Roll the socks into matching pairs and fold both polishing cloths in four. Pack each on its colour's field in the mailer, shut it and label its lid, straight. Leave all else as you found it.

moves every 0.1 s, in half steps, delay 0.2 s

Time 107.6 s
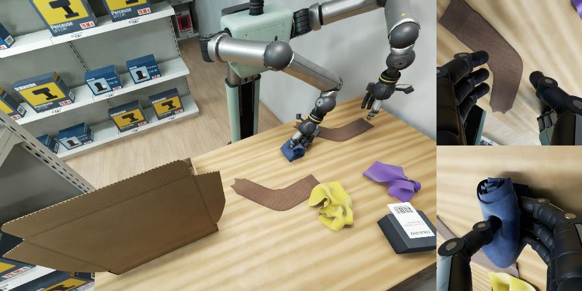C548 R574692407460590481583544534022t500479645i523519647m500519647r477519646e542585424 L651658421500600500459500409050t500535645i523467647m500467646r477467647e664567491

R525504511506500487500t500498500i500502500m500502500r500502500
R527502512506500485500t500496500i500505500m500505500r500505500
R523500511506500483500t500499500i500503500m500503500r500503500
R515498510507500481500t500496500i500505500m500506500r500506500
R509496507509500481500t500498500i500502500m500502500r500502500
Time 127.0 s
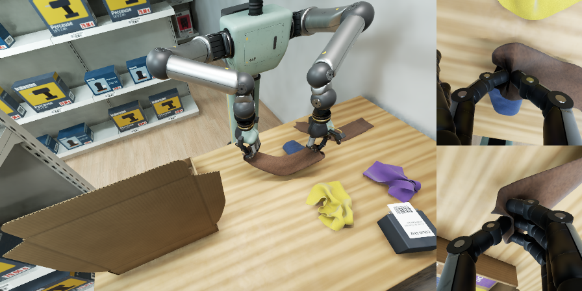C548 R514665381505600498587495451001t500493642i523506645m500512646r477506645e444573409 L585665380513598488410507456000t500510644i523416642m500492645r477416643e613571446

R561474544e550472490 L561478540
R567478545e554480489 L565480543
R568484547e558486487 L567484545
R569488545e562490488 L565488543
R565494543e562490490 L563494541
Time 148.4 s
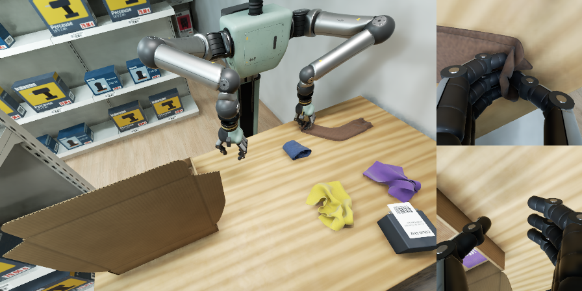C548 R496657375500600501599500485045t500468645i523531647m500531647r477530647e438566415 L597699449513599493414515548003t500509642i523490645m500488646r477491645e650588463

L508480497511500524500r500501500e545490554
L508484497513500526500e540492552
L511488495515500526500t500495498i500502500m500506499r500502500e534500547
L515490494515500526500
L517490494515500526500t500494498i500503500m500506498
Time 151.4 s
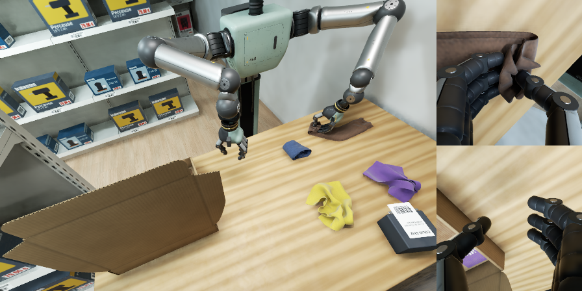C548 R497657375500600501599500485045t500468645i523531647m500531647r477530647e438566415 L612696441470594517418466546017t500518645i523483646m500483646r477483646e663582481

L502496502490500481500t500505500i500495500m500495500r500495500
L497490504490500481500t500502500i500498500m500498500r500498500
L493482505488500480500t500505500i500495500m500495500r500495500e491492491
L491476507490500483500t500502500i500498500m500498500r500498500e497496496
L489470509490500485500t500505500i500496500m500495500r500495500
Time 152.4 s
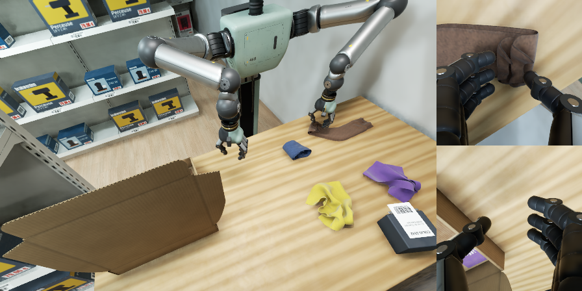C548 R497657375500600501599500485045t500468645i523531647m500531647r477530647e438566415 L610687442502600499413502549036t500528645i523474647m500474647r477474646e659573478

hold
hold
hold
L496500503499500496500t500501500i500499500m500499500r500499500
L491500505497500494500t500502500m500498500
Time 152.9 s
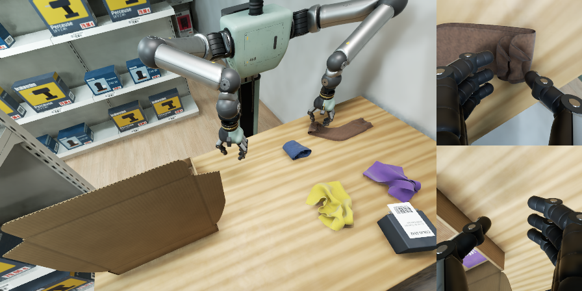C548 R497657375500600501599500485045t500468645i523531647m500531647r477530647e438566415 L610686442503600498413504549038t500528645i523473647m500473647r477473647e659573478

L489500507495500493500t500503500i500498500m500497500r500498500
L489502507493500491500t500502500i500499500m500499500
L487506508493500489500t500503500i500497500m500497500r500497500
L487508506493500489500t500501500i500498500m500499500r500498500
L489510507493500489500t500504500i500496500m500496500r500496500
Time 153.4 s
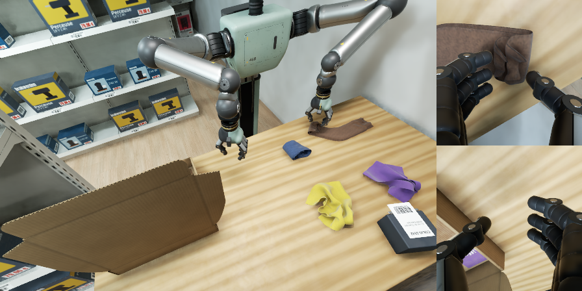C548 R497657375500600501599500485045t500468645i523531647m500531647r477530647e438566415 L608687443510599494413511548042t500531645i523471647m500471647r477471647e654572472

L491512507494500487500t500501500i500499500m500499500r500499500
L493514505494500487500t500505500i500496500m500496500r500496500
L495514505493500489500t500502500i500499500m500499500r500499500
L495514505493500489500t500504500i500497500m500497500r500497500
L497514504493500489500t500501500i500499500m500499500r500499500
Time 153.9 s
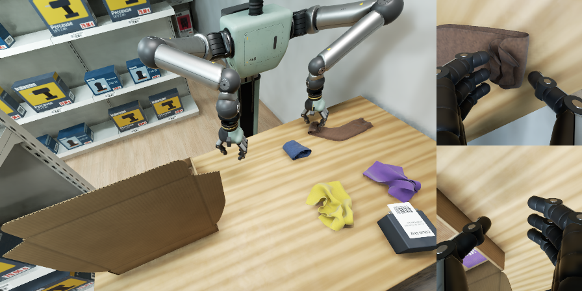C548 R497657375500600501599500485045t500468645i523531647m500531647r477530647e438566415 L605690443521597488415524547048t500534645i523468647m500468647r477468647e645574463

L499516504493500489500t500502500i500498500m500498500r500498500
L499518504495500489500t500501500i500499500m500499500r500499500
L499518504495500491500
L500516502495500493500t500498500i500502500m500502500r500502500
L504510501497500494500i500501500m500501500r500501500
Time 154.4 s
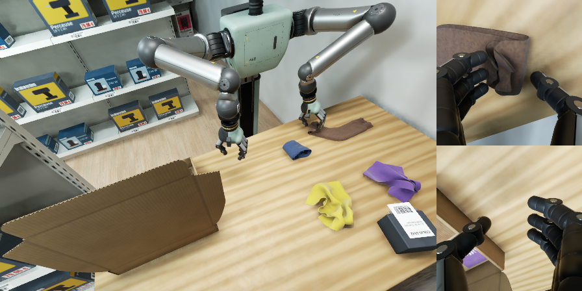C548 R497657375500600501599500485045t500468645i523531647m500531647r477530647e438566415 L605694444529594484418534546052t500536645i523466647m500466647r477466647e638578456

L506504499497500494500t500494500i500503500m500503500r500503500
L508506499495500493500t500491498i500505499m500505499r500505499
L508506499495500491500
L510506497495500489500t500491498i500506499m500506499r500506499
L508504499495500489500t500496500r500504500
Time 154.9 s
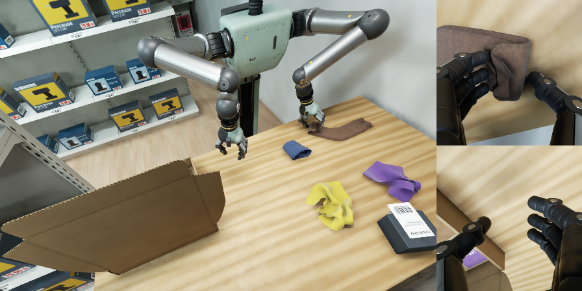C548 R496657375500600501599500485045t500468645i523531647m500531647r477530647e438566415 L606697443535591480420541544042t500529644i523469646m500469646r477469646e631581451

L504502503493500489500t500495500i500505500m500505500r500505500e456502478
L502502502491500489500t500495500i500505500m500505500r500505500e441496474
L504504501492500487500t500495500i500505500m500505500r500505500
L504502501494500487500t500495500i500505500m500505500r500505500e442504478
L504502501494500487500t500495499i500505499m500505499r500505499e440500480
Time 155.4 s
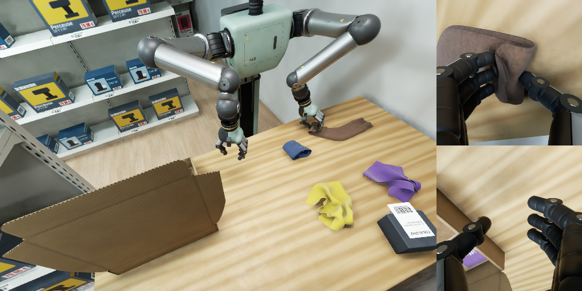C548 R497657375500600501599500485045t500468645i523531647m500531647r477530647e438566415 L607697443543587475424550542028t500521642i523475646m500475646r477475646e622581447

L504502501494500487500t500496499i500505499m500505499r500505499e436508484
L502502502493500489500t500496499i500504499m500504499e443506487
L500498502493500489500t500497500i500503500m500504500r500503500
L502498502495500489500t500497500i500503500r500503500e455512492
L501502504495500493500t500497500
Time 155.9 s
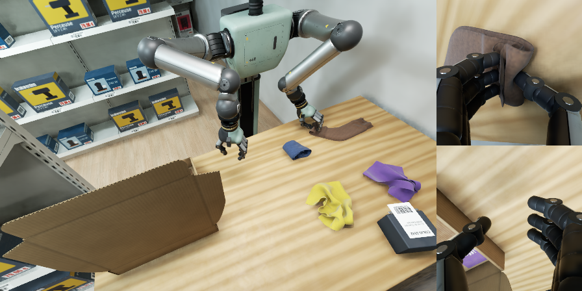C548 R497657375500600501599500485045t500468645i523531647m500531647r477530647e438566415 L608698442554579470431562538014t500515642i523483645m500482645r477482645e603583441

L502500502497500496500t500497500i500503500m500503500r500503500
Lt500497500i500503500m500503500r500503500
Lt500497500m500503500r500503500
Lt500496500i500503500m500504500r500503500
Lt500496499i500503500m500504499r500503500
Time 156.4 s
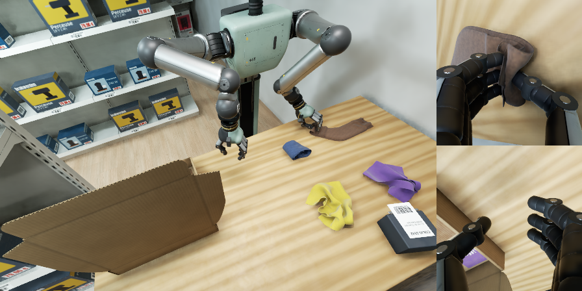C548 R497657375500600501599500485045t500468645i523531647m500531647r477530647e438566415 L608698442558575468435566537009t500512642i523486645m500485646r477486645e598585440

Lt500496499m500505499r500503500
Lt500495499i500503500r500503500
Lr500503499
Li500503499m500506498r500503499
L501500504t500495498i500503499r500503499
Li500503499m500507498r500503499
L502500502
hold
Lt500494498
L502498502501500504500
L504494503507500511500
L506490501510500517500i500503499r500503499
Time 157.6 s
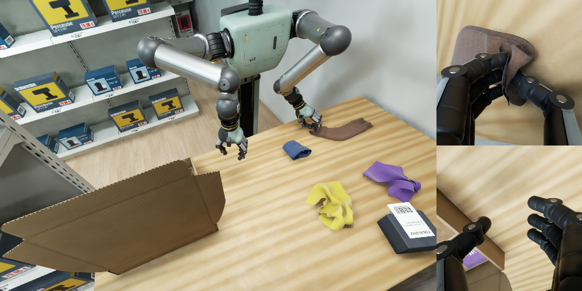C548 R497657375500600501599500485045t500468645i523531647m500531647r477530647e438566415 L608698442557575468434566537006t500510643i523490645m500486646r477489645e599584441

L508488499510498519500m500507498
L508488499511498522500
L506488499513500524500
L506488499513500526500e616482555
L508488499513500526500m500507498e626502567
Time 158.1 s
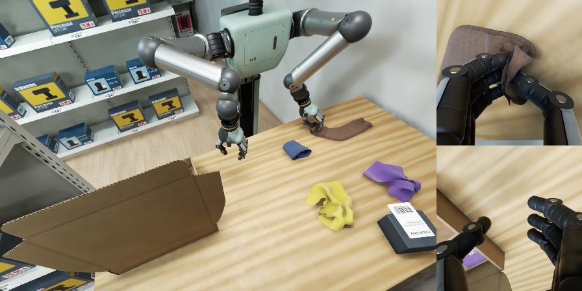C548 R497657375500600501599500485045t500468645i523531647m500531647r477530647e438566415 L609696442546585475425553541006t500510643i523491645m500486647r477490645e616576446

L512490498513498526500e621514574
L512490498514496528500e607520578
L512490498514496528500e595526579
L512492498512496530500t500493497r500502500e579524577
L513492496514494530500e560516566
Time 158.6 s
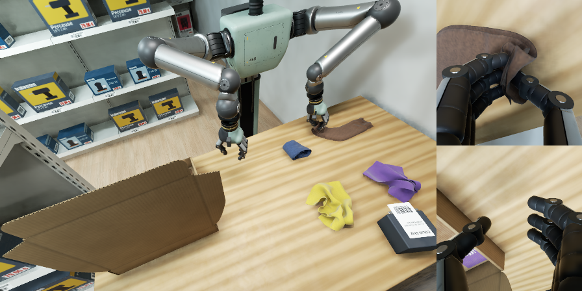C548 R497657375500600501599500485045t500468645i523531647m500531647r477530647e438566415 L611693441522597489414525545006t500510643i523491645m500486647r477491645e652577468

L511490495514494530500
L511492495514496530500m500507498r500502499
L513494494514496530500i500503500
L513496494514494530500
L513498496514494532500
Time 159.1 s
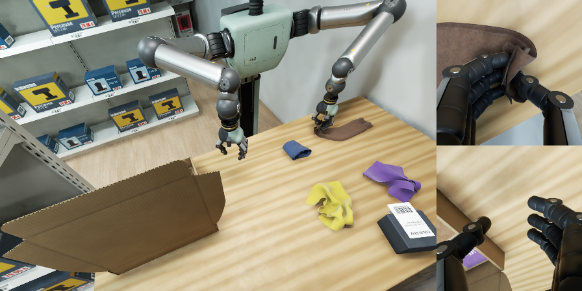C548 R497657375500600501599500485045t500468645i523531647m500531647r477530647e438566415 L614692440497600501410497543005t500510643i523491645m500487647r477491645e662580480

L515500496512494532500r500502500
L515500494510496530500i500502499m500507498
L513502494511496528500
L513504496511496528500t500492497
L513504496511496528500
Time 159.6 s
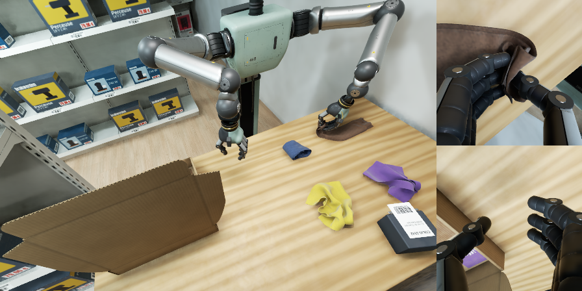C548 R497657375500600501599500485045t500468645i523531647m500531647r477530647e438566415 L617691437466593513414464536005t500510644i523492645m500487647r477492645e668586488

L513504496511494526500m500507498r500502499
L510506497509496523500i500502499e494512483
L510506497507496523500e489502478
L510504497507496521500e487502476
L510504497508498519500t500493497e487508474
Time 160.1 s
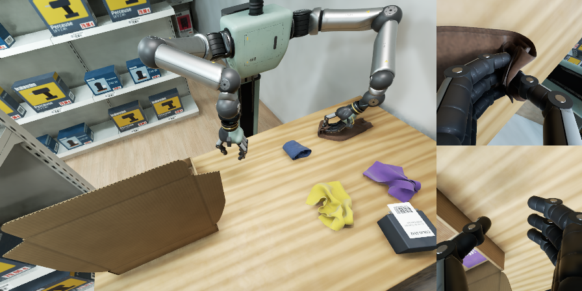C548 R497657375500600501599500485045t500468645i523531647m500531647r477530647e438566415 L620693436446582520423442528005t500510644i523492645m500487647r477492645e667589486

L508504499505498511500t500494497i500501500m500506498r500501500e488504480
L506500499498498498500t500498499i500498501m500504499r500498501
L504498501495500489500t500504500i500494501m500499499r500494501
L504500503496500485500t500507501i500492501m500497500r500492501
L506500501494500483500t500505501i500494501m500498500r500494501
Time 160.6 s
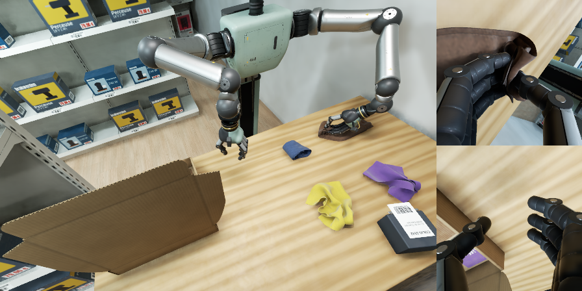C548 R497657375500600501599500485045t500468645i523531647m500531647r477530647e438566415 L622694435436574522430433524005t500511644i523492645m500487647r477492645e665589483

L506500499494500483500t500508501i500494501m500495501r500494501
L508498497494500481500t500504500i500497500m500497500r500497500
L508500497492500481500t500506500i500495500m500495500r500495500
L510500497492500481500t500502500i500498500m500498500r500498500
L514500498493500479500t500504500i500495500m500496500r500495500
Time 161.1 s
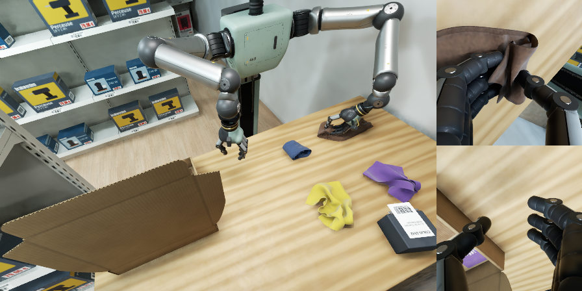C548 R497657375500600501599500485045t500468645i523531647m500531647r477530647e438566415 L624694434449584518421446527017t500519645i523484647m500483647r477484647e666585484

L519500496493500479500t500502500i500497500r500497500
L521500495493500479500t500505500i500494500m500495500r500494500e502502502
L521500495493500479500t500502500i500498500m500498500r500498500e502506502
L516498498493500479500t500505500i500496500m500495500r500496500
L512496498493500477500t500502500i500498500m500498500r500498500
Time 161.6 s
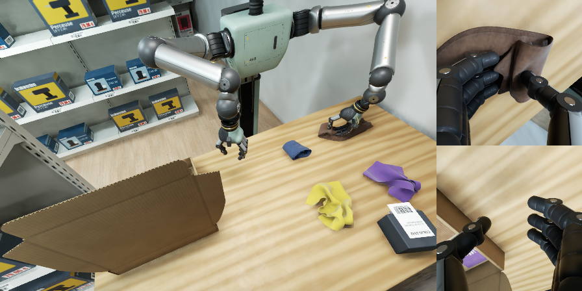C548 R497657375500600501599500485045t500468645i523531647m500531647r477530647e438566415 L630695432467594511411466530028t500524645i523478647m500478647r477477647e666583486

L508496499493500477500t500505500i500495500m500495500r500495500e500504498
L506494499493500479500t500502500i500498500m500498500r500498500e500508498
L502492502494500481500t500505500i500495500m500495500r500495500
L496486503494500481500t500502500i500498500m500498500r500498500
L492480503492500481500t500505500i500495500m500495500r500495500
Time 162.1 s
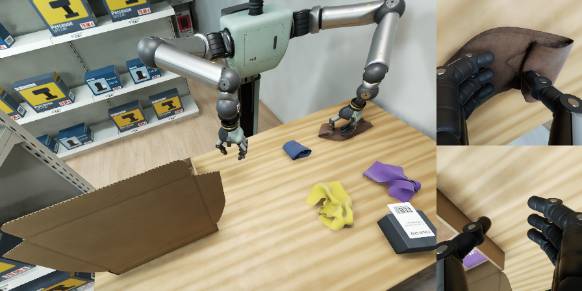C548 R497657375500600501599500485045t500468645i523531647m500531647r477530647e438566415 L633695431485599505406484532036t500528645i523473647m500474647r477473647e667582487

L487472504494500481500t500502500i500499500m500499500r500499500
L485468508496500483500t500505500i500496500m500496500r500496500
L485466508494500485500t500502500i500499500m500498500r500499500
L485466510496500487500t500505500i500496500m500495500r500496500
L489472509497500490500
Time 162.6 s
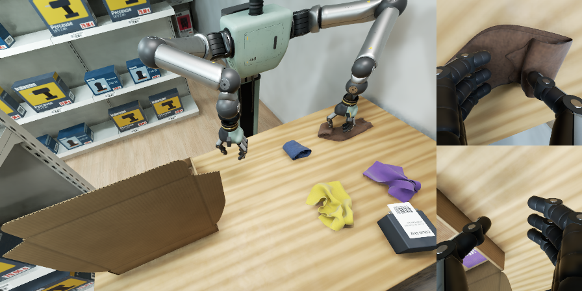C548 R497657375500600501599500485045t500468645i523531647m500531647r477530647e438566415 L631688432503600499405504532045t500532645i523469647m500469647r477469647e664576485

Li500497500r500497500
L498496502m500499500
hold
hold
L487502506498502498500
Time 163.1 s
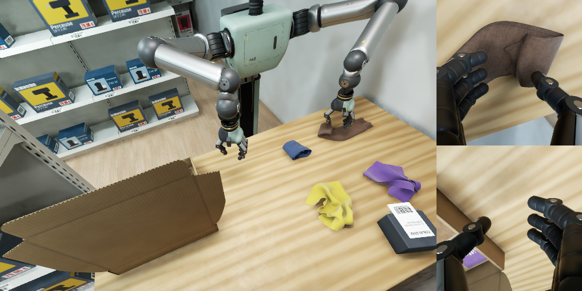C548 R497657375500600501599500485045t500468645i523531647m500531647r477530647e438566415 L629683433510599497406510532053t500536645i523466647m500465647r477466647e663573484

L475506509499504496500i500499500r500499500
L468508510497506494500
L466510510497506492500
L470512510497506490500
L472514512495506489500t500501500m500499500
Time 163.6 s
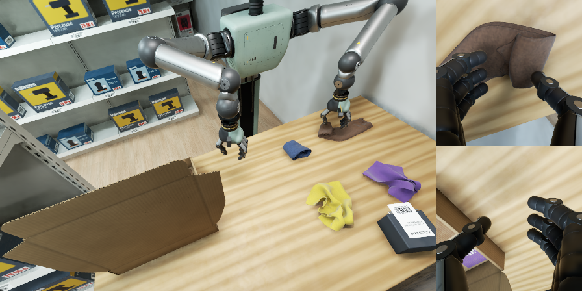C548 R497657375500600501599500485045t500468645i523531647m500531647r477530647e438566415 L624685434513599494407514535053t500536645i523465647m500465647r477465647e659574479

L472514512495506491500
L474516511495508491500
L483518508495508489500
L491518505495506489500
L496518503495504489500
